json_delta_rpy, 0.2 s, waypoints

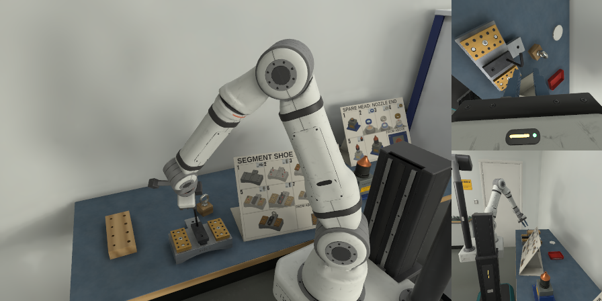R 271 -410 203, -28 -51 -81, -32 -75 58, 22. Base. Camera 543 343 806, -41 -78 -47, -88 47 0

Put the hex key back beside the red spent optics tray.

{"arm": {"position": {"x": 1.1, "y": 1.4, "z": -1.5}, "rotation": {"roll": -7.8, "pitch": 4.2, "yaw": 0.2}}, "base": {"forward": -0.1, "left": 0.1, "turn_left": 0.0}}
